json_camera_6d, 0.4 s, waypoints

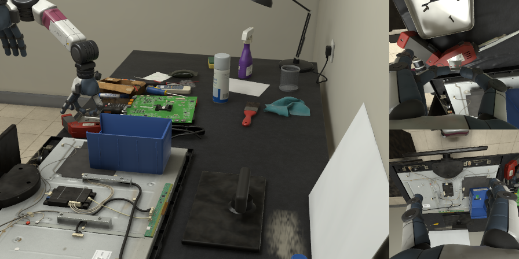R -508 -188 1463, -2 90 43, 16 -42 89, 126, tips 0 -75 145, 23 74 147, 0 74 147, -23 74 147. L -379 -53 1950, -5 89 46, 91 23 -35, 17, tips 0 20 129, 23 -82 143, 0 -15 131, -23 -88 141. Camera 1669, 2 -90 -43
{"right": {"position": [-0.508, -0.188, 1.463], "rotation": [-0.987, -0.084, 0.136, 0.159, -0.418, 0.894], "gripper": 0.126, "thumb": [0.000, -0.075, 0.145], "index": [0.023, 0.074, 0.147], "middle": [0.000, 0.074, 0.147], "ring": [-0.023, 0.074, 0.147]}, "left": {"position": [-0.379, -0.053, 1.950], "rotation": [0.416, -0.397, 0.818, 0.908, 0.234, -0.348], "gripper": 0.017, "thumb": [0.000, 0.020, 0.129], "index": [0.023, -0.082, 0.143], "middle": [0.000, -0.015, 0.131], "ring": [-0.023, -0.088, 0.141]}}

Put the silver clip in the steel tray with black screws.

{"right": {"position": [-0.508, -0.189, 1.463], "rotation": [-0.987, -0.085, 0.136, 0.159, -0.418, 0.895], "gripper": 0.126, "thumb": [0.000, -0.075, 0.145], "index": [0.023, 0.074, 0.147], "middle": [0.000, 0.074, 0.147], "ring": [-0.023, 0.074, 0.147]}, "left": {"position": [-0.376, -0.081, 2.033], "rotation": [0.640, -0.316, 0.701, 0.763, 0.374, -0.528], "gripper": 0.002, "thumb": [0.000, 0.017, 0.127], "index": [0.023, -0.082, 0.143], "middle": [0.000, -0.008, 0.127], "ring": [-0.023, -0.089, 0.140]}}
